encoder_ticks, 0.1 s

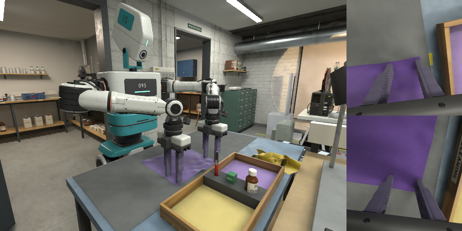R joints 89 29 -97 88 -91 82 -27, 498 -129 18, 0 0 -100, 100 -6 0, 47. L joints 91 23 -101 81 93 -80 -36, 515 104 15, 0 0 -100, 100 -7 0, 47. Torso joints 362. Base. Camera 892 -532 364, -68 70 -20, 72 70 -1
3058,2378,941,3053,1015,2983,1740,47,3085,2308,894,2975,3103,1143,1642,47,362,0,0,2048

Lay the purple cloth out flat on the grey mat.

3054,2377,939,3050,1012,2980,1739,47,3083,2307,893,2973,3102,1145,1641,47,362,0,0,2048
